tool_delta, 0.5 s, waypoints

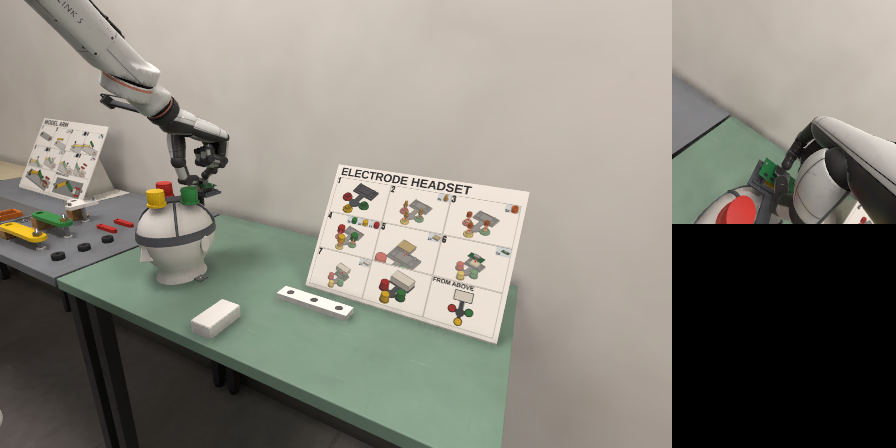R -316 240 882, 5 99 13, 46 -14 87, 3, tips 26 48 155, 26 82 156, 9 63 90, -15 60 81, -31 59 73. Base. Camera 1210, 1 36 93, 100 -4 0

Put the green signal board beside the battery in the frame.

R500499506500500500497t500503498i500498499m500500501r500500500l501500500 B500500500
